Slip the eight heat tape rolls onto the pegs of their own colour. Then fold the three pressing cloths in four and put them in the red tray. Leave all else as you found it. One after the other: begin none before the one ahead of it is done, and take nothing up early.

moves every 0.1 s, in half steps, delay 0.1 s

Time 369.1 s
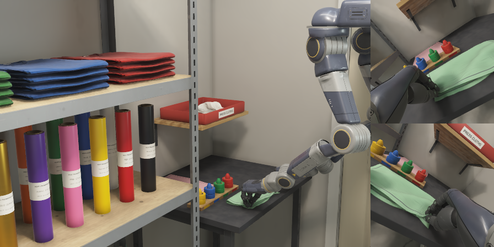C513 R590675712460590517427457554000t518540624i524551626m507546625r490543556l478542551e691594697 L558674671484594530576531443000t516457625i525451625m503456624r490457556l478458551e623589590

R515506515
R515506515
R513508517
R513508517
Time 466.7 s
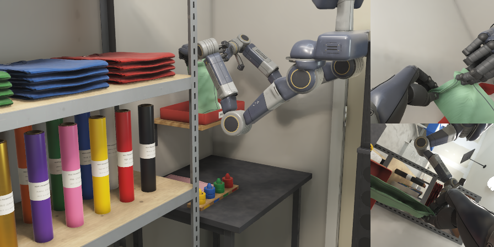C513 R520543749406525478523500403000t517538626i525552625m509551627r490543556l478542551e611577760 L502544738486574566541565436000t515461625i525450626m505451626r490457556l478458551e544591658

hold
hold
hold
hold
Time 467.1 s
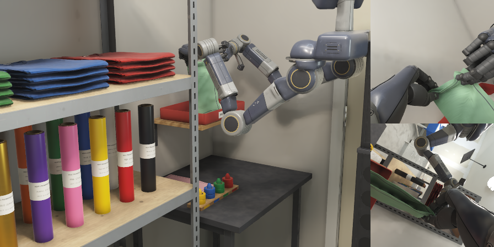C513 R520543749406525478523500403000t517538626i525552625m509551627r490543556l478542551e611577760 L502544738486574566541565436000t515461625i525450626m505451626r490457556l478458551e544591658

hold
hold
hold
hold
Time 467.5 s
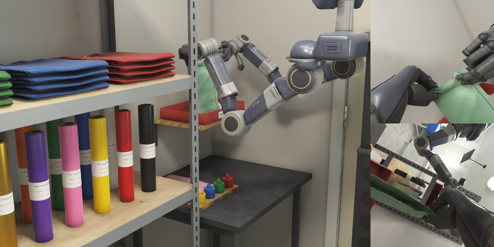C513 R520543749406525478523500403000t517538626i525552625m509551627r490543556l478542551e611577760 L502544738486574566541565436000t515461625i525450626m505451626r490457556l478458551e544591658

hold
hold
hold
R502508502 L500506498
R498520504 L498516500
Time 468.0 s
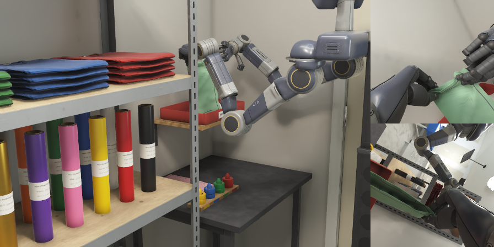C513 R520544749406525478523500403000t517538626i525552625m509551627r490543556l478542551e611578760 L502544738485574566541565436000t515461625i525450626m505451626r490457556l478458551e544591658

R495530510 L496524504498500498500
R491534517500502498500 L493528510
R487532525500504498500 L491526517498500498500
R486528529502504498500 L489520519
